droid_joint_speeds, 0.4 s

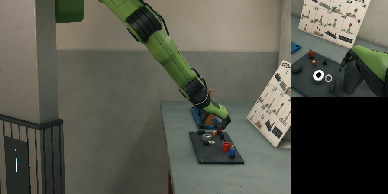R joints -42 59 82 -8 106, 293 -537 71, 26 25 -93, 69 -72 0, 21, tips 17 21 106, 17 71 107, 6 44 74, -10 40 66. Torso joints 914. Base. Camera -1199 -1367 560, 78 59 -22, 61 -79 1

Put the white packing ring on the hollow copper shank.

[0.10, -0.12, -0.04, -0.01, -0.08, 0.77, 0.000, -0.001, -0.003, 0.000, 0.000, 0.000, 0.000, 0.000, 0.000, 0.000, 0.000, 0.000, 0.000, 0.000, 0.000, 0.000]
